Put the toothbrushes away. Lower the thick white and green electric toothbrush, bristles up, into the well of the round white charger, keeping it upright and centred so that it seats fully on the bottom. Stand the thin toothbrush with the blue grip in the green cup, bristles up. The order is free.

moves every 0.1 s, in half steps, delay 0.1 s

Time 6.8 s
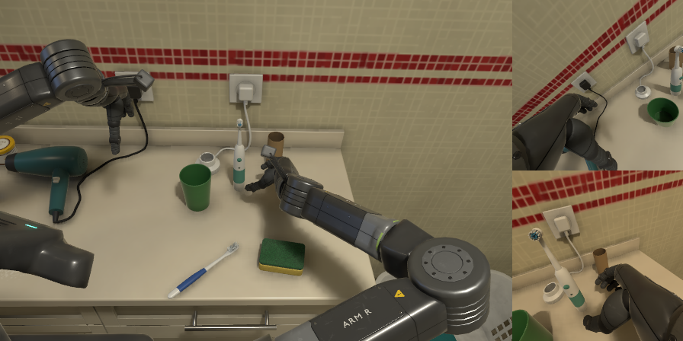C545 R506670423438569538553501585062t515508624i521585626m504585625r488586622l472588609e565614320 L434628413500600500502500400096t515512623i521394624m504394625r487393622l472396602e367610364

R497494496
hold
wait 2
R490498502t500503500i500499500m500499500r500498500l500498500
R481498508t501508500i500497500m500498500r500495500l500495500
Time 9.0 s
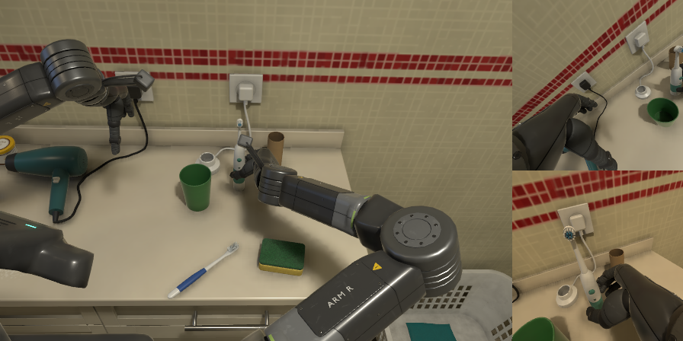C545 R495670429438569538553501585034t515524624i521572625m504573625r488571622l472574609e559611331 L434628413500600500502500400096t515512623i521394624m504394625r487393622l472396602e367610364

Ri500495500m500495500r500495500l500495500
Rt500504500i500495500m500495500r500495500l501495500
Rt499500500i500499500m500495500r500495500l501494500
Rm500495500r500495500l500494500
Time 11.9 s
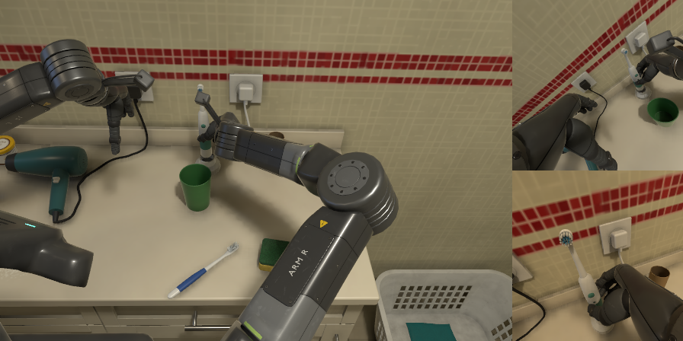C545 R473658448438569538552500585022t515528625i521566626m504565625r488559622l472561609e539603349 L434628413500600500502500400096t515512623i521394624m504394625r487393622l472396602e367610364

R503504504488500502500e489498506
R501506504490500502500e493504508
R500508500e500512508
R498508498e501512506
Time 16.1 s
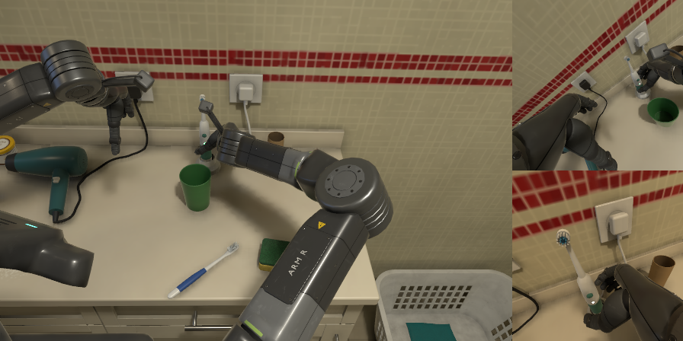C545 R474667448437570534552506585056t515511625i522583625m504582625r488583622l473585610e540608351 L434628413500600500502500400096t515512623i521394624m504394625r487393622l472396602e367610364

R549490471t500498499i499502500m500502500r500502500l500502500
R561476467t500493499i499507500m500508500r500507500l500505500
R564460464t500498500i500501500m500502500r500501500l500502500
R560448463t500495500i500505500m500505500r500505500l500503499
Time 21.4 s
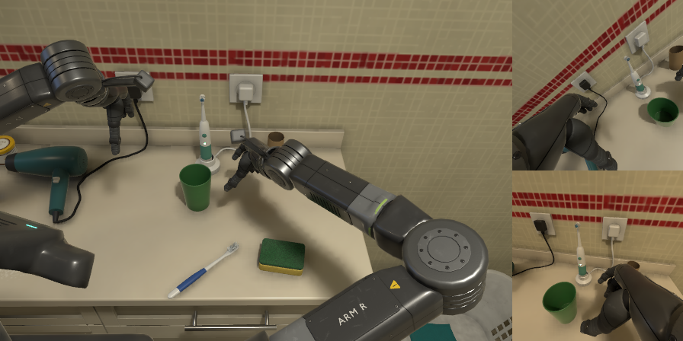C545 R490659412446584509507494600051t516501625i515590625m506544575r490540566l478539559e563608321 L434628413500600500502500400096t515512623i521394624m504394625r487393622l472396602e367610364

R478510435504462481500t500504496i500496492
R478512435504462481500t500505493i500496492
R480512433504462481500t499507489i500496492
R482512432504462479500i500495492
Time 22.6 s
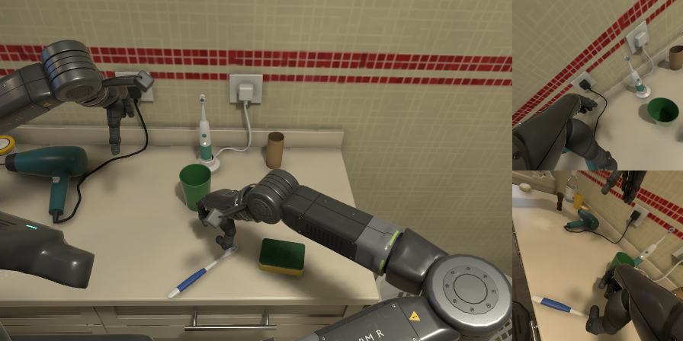C545 R482669374484598489436498577017t517525607i517570608m506544574r490541566l478539559e567613314 L434628413500600500502500400096t515512623i521394624m504394625r487393622l472396602e367610364

R496574480501490494500t500497499i501496499
R498566492t500497500i500497500
R500544498t500502500
R500520498t500502499i500498499
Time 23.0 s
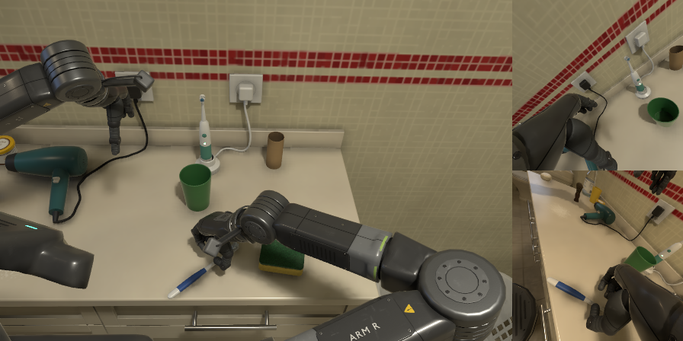C545 R481682371489599488431501572015t517525607i517566608m506544574r490541566l478539559e567615317 L434628413500600500502500400096t515512623i521394624m504394625r487393622l472396602e367610364

Rt500500499i500499500
R498498498t500500499i500499500
Rt501503499i501496499m500500499r500500499l501501499
Rt501507498i501494497m500500497r500500497l501501497
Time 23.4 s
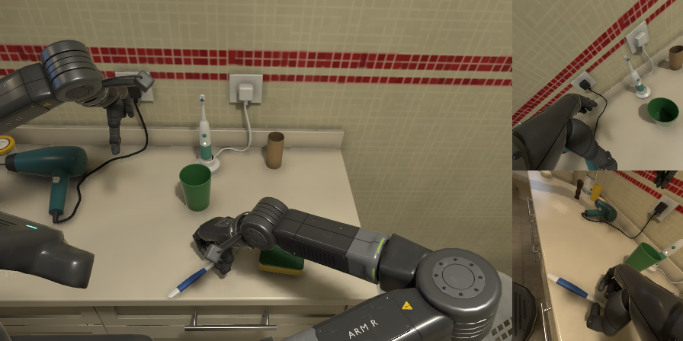C545 R482684371488599488431501572013t517526606i518565608m506544574r490541566l478539559e567615317 L434628413500600500502500400096t515512623i521394624m504394625r487393622l472396602e367610364

R498506498t500501501i499501500m500500501r500500501l500500501
R496516501
R496522501i499504502r500500502l500500502
R498522500
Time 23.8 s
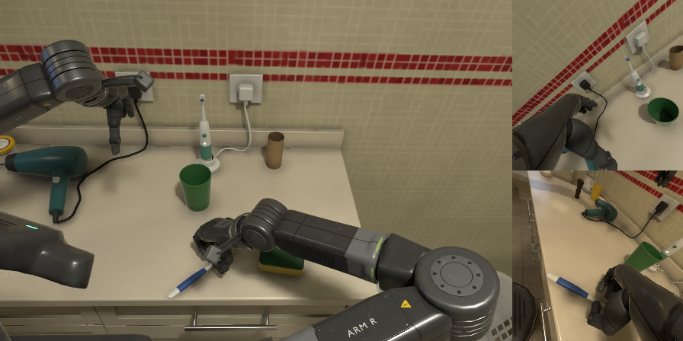C545 R481686372488599488431501572010t517529606i518565607m506543574r490540566l478539560e566615319 L434628413500600500502500400096t515512623i521394624m504394625r487393622l472396602e367610364

R498520498
R499516496
R498508498
R498504498t500501500i500499500
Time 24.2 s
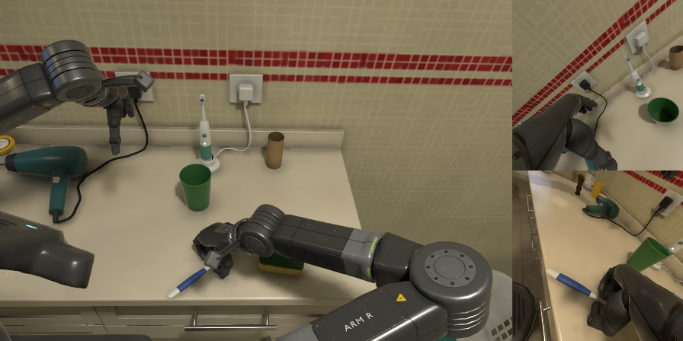C545 R481690372489599488431501572011t517528606i517565608m506544574r490540566l478539560e566616320 L434628413500600500502500400096t515512623i521394624m504394625r487393622l472396602e367610364

R498500498t501505500i501495500
hold
Rt500504500i500495500
Ri501495500
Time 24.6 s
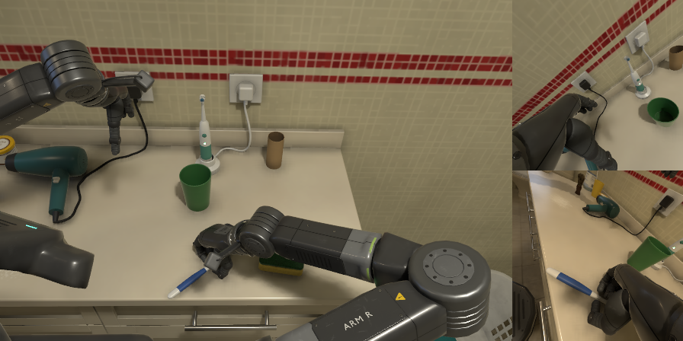C545 R481690372488599488431501572005t518532606i518561608m506544574r490540566l478539560e566616320 L434628413500600500502500400096t515512623i521394624m504394625r487393622l472396602e367610364

R500500498i501495500
Rt500502500i501495500
Rt500503500i500495500
Rt500500499i500499499
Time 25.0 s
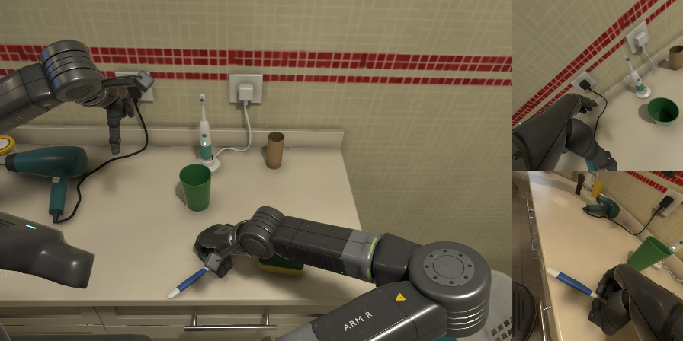C545 R481690372488599488431500572001t518534606i519556608m506544574r490540566l478539560e566616320 L434628413500600500502500400096t515512623i521394624m504394625r487393622l472396602e367610364

Rt500502498i500497497m500500498r500500498l501500498
Rt501505497i501494496m500500497r500500497
R498500498t501506497m500500497r500500497l501500497
Rt500502499i500498499m500500497r500500497
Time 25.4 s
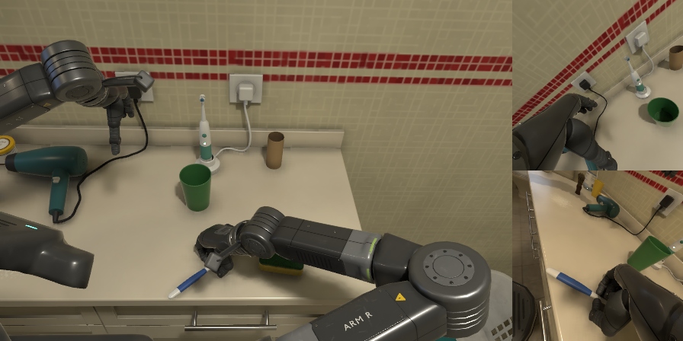C545 R481691372488599488431501572000t518535605i519555607m506544572r490540564l479539558e566616320 L434628413500600500502500400096t515512623i521394624m504394625r487393622l472396602e367610364

Rt500503499i500497499m500500497r500500497l500500498
Rt500502499i500498499m500500497r500500497l500500498
Rm500500497r500501498l500501498
hold
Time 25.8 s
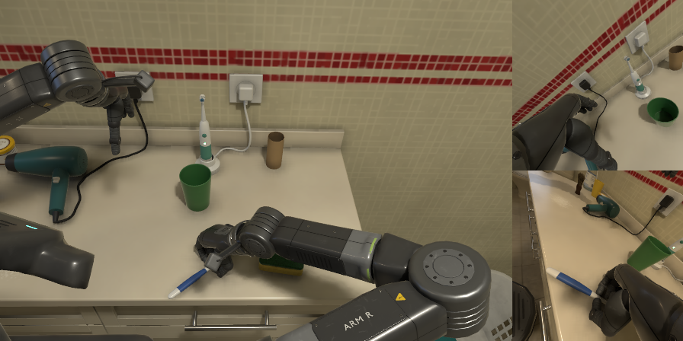C545 R481691372488599488431500572000t518535605i519555607m506544568r490540560l479539555e566616320 L434628413500600500502500400096t515512623i521394624m504394625r487393622l472396602e367610364

hold
R498484498
R498468498504498499500
R496448503514492497500t500503499i501496498m500500501
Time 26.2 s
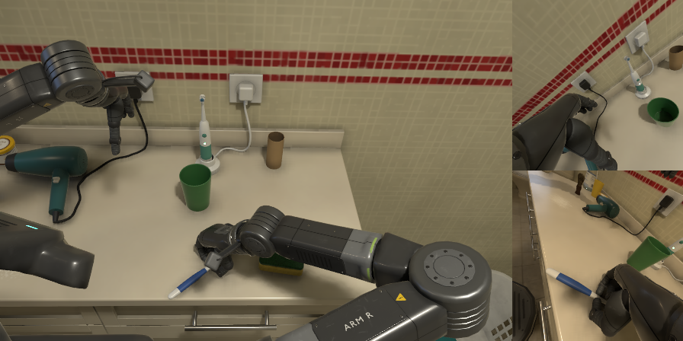C545 R481688372489599489431500572000t518535605i519556607m506544567r490541560l479540554e566615319 L434628413500600500502500400096t515512623i521394624m504394625r487393622l472396602e367610364

R493434506523486493500t500504499i501495498m500501500
R492426510531482490500t500502500i501496499m500501499r500501499l500500499
R491424514532480489500t500503499r500501498
R489428517535480491500m500500499
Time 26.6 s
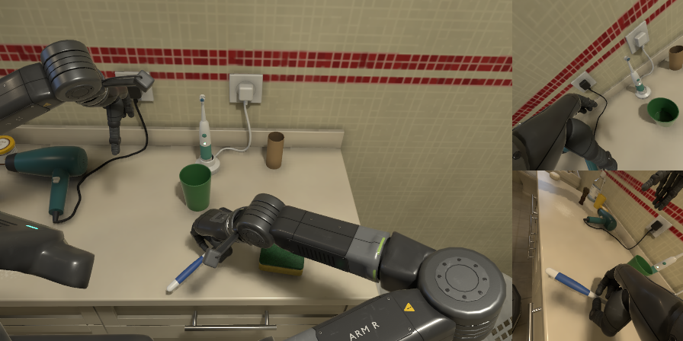C545 R481675375494600506423492564000t517535606i519554608m506545566r490542559l478540553e567612316 L434628413500600500502500400096t515512623i521394624m504394625r487393622l472396602e367610364

R488432519535480491500t500504498
R486440523535480491500
R487448527534480489500
R486452532534480489500
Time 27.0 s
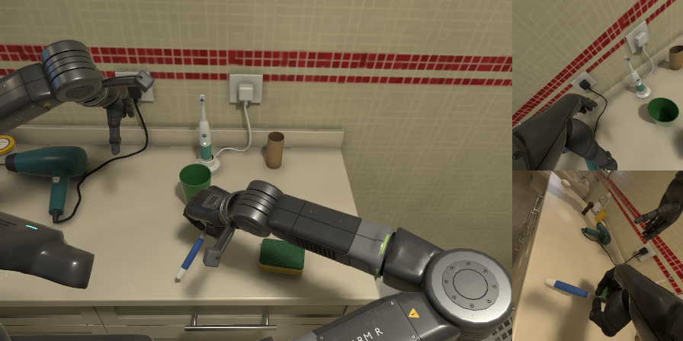C545 R479663381499596528415484550000t517535606i519554608m506544566r490542558l478540553e566609315 L434628413500600500502500400096t515512623i521394624m504394625r487393622l472396602e367610364

R485452536535480491500
R483452538535480491500
R484454540535480491500t501505498i500496499m500500499l500501499
R486454540535480491500t501506497i500496498r500501499e493494514
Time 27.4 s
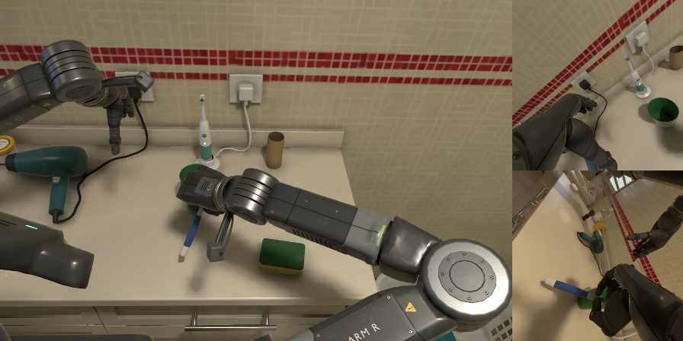C545 R476654389500587550408481534000t517535606i519554608m506544566r490542558l478541553e564605316 L434628413500600500502500400096t515512623i521394624m504394625r487393622l472396602e367610364

R486456540535480491500i501495497m500500498l500501499e495498513
R488456539535480491500t501507496i501494496r500501498
R490458539534480489500t501508496i501493496l500500499
R490456539535480491500t501509495m500501499
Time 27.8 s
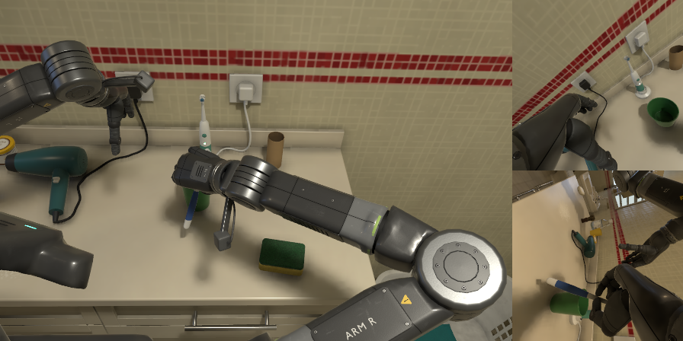C545 R474645398497573568403481516000t517535607i519554608m506544564r490543556l478542552e562604319 L434628413500600500502500400096t515512623i521394624m504394625r487393622l472396602e367610364

R488456539535480491500t501507496i501495497
R488454539535480491500t501506497i501496498
R488454539534480489500t501505497
R488454539535480491500t501506497
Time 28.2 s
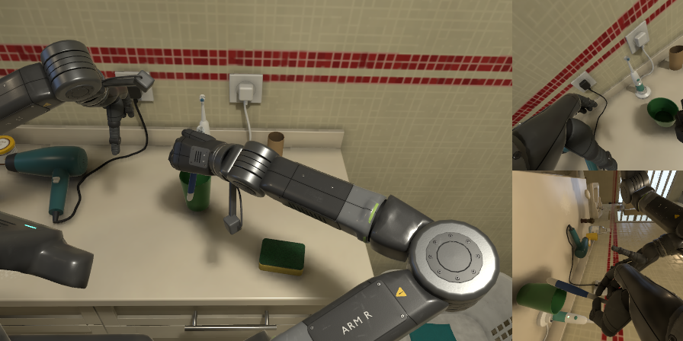C545 R472636407491556582401487499000t517535607i519554608m506545563r490543556l478541551e561602321 L434628413500600500502500400096t515512623i521394624m504394625r487393622l472396602e367610364

R488458539535478491500t501505498i501497499m500499501r499500501l501500500
R489470543535478491500t501505497i501496498
R489484545535480491500t501506497
R490498541529484492500t501507497i500494497m500500499r500500499
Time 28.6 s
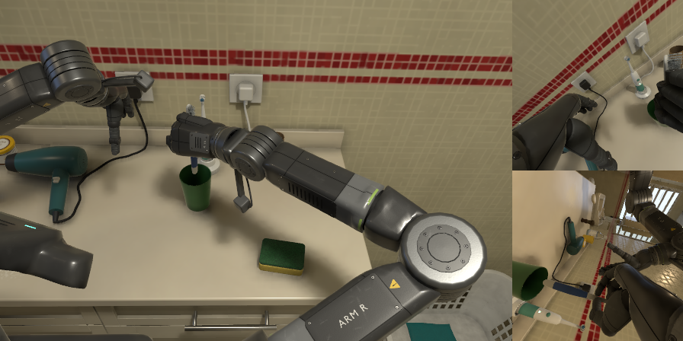C545 R470630416482537591402495483000t517535606i520554608m506544564r490543557l478541551e560607326 L434628413500600500502500400096t515512623i521394624m504394625r487393622l472396602e367610364

R490504533523488493500t501507496i500494496
R493504516
Rt501504498i501497498
R497496496502500500500m500500501r500500501
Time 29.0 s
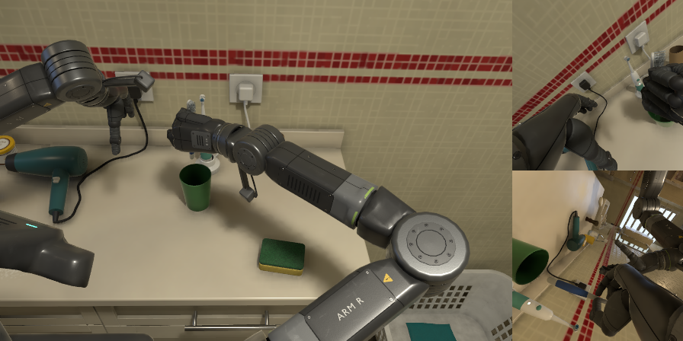C545 R468630421478529593403500477000t517535607i519554608m506545563r490543556l478541551e560612330 L434628413500600500502500400096t515512623i521394624m504394625r487393622l472396602e367610364

Rl500500501
R498498498m500500502
hold
hold
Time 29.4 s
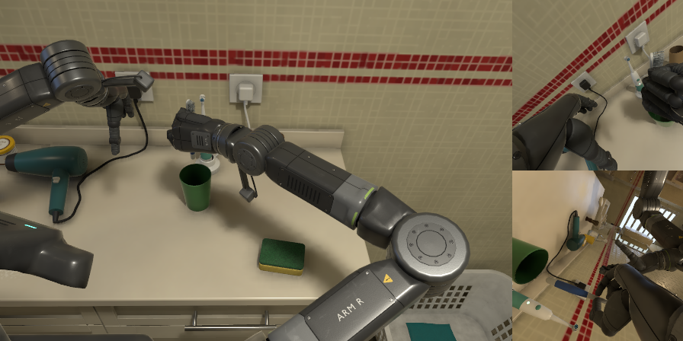C545 R468630421478529593403500477000t517535607i519554608m506545565r490543557l478541552e560612330 L434628413500600500502500400096t515512623i521394624m504394625r487393622l472396602e367610364

R495500497
hold
hold
hold
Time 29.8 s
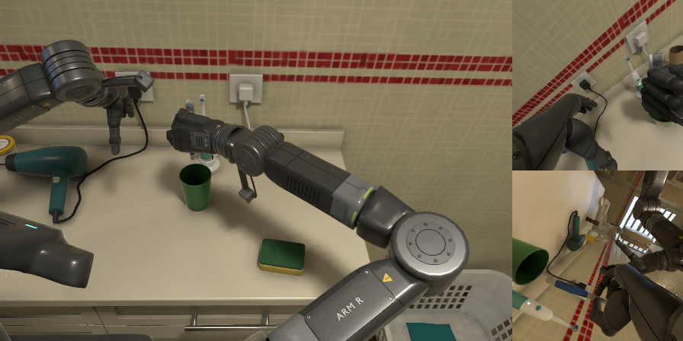C545 R468630421478528593403500477000t517535607i519554608m506545565r490543557l478541552e560612330 L434628413500600500502500400096t515512623i521394624m504394625r487393622l472396602e367610364

R495508495498500500500
R494524491494500501500
R492544489491500504500
R494560491489502504500
R498574498485502505500
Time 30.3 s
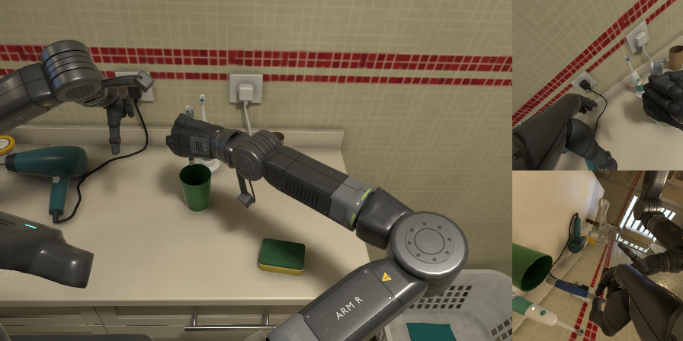C545 R467637420478532592403497477000t517535607i519554608m506545565r490543557l478541552e560613331 L434628413500600500502500400096t515512623i521394624m504394625r487393622l472396602e367610364

R503580505485502505500
R506580509485502505500
R506570507489502504500e501544516
R501552504493500504500e502530510
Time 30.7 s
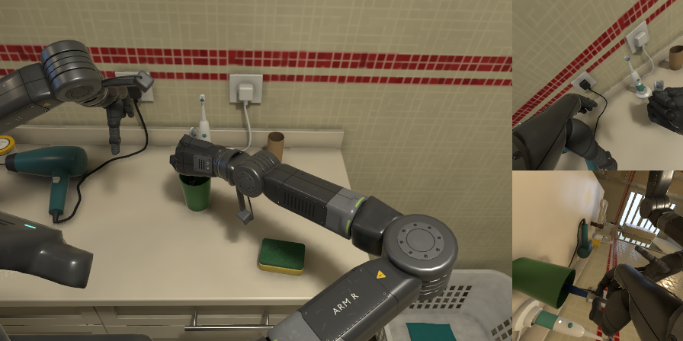C545 R468653421478541589402492480000t517535607i519554608m506545565r490543557l478541552e560620334 L434628413500600500502500400096t515512623i521394624m504394625r487393622l472396602e367610364

R498534500e500520508
R498514498e499510504
Re498506502
hold
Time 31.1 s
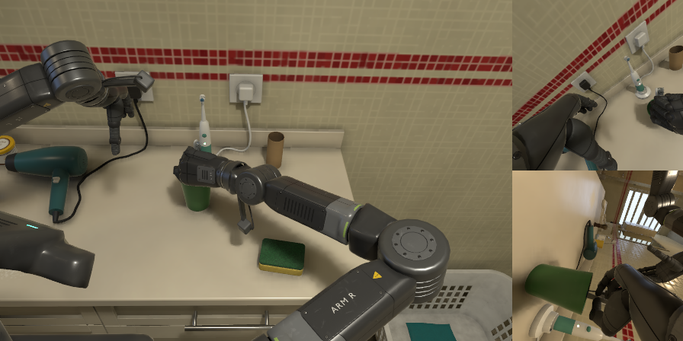C545 R469660422477542588403490480000t517535607i519554608m506545565r490543557l478541552e560623335 L434628413500600500502500400096t515512623i521394624m504394625r487393622l472396602e367610364

hold
hold
hold
hold
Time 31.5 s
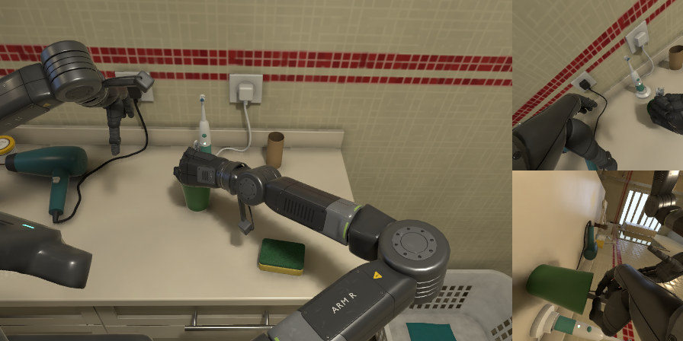C545 R469659422477542588403490480000t517535607i519554608m506545565r490543557l478541552e560623335 L434628413500600500502500400096t515512623i521394624m504394625r487393622l472396602e366610364

R497494496
R497494496
hold
hold
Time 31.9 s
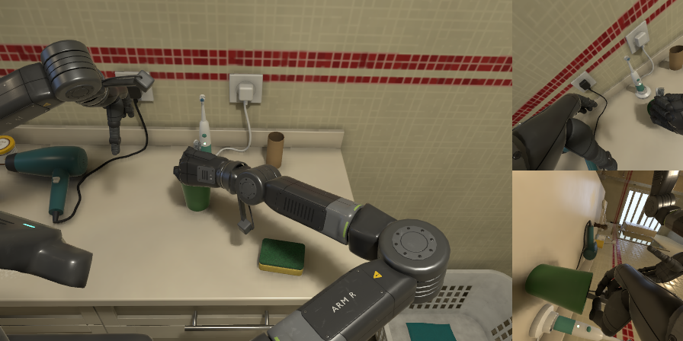C545 R469659422477542588403490480000t517535607i519554608m506545565r490543557l478541552e560623335 L434628413500600500502500400096t515512623i521394624m504394625r487393622l472396602e366610364

Ri500498499
Rt500501500i500499500
Rt500499500i500501500
Rt500498500
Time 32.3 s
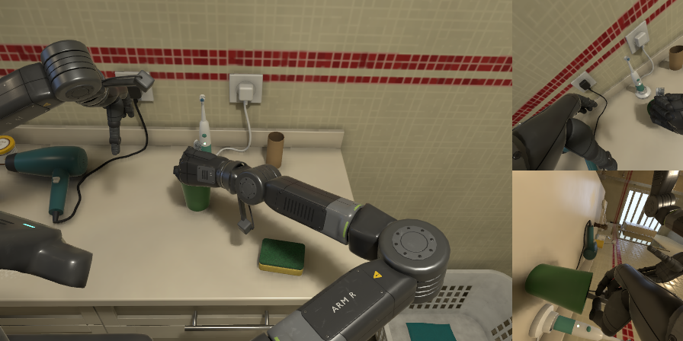C545 R469659422477542588403490480000t517535607i519554608m506545565r490543557l478541552e560623335 L434628413500600500502500400096t515512623i521394624m504394625r487393622l472396602e366610364

Rt500497500i500503500
Rt500494500i499509500m500499504r500498503l501498502
Rt499489500i498513500m500500506r500499504l500499503
Rt499492500i498511500m500500506r500500504l500500504
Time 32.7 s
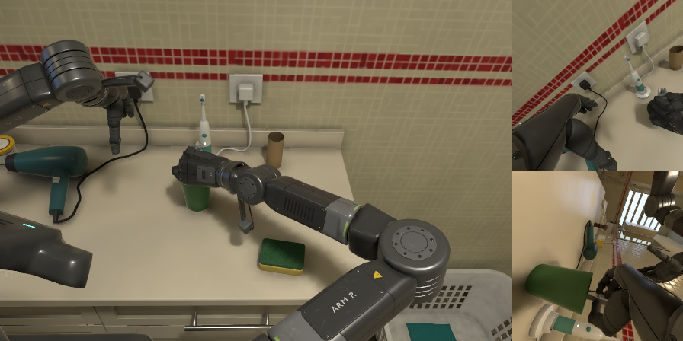C545 R469659422477542588403490480011t517528607i518563608m506544569r490541560l478540554e560623335 L434628413500600500502500400096t515512623i521394624m504394625r487393622l472396602e366610364

Rt500496500m500500505r500500504l500500502
Rr500500502l500500502
Rr500500502l500500502
Rm500500501r500500502
hold
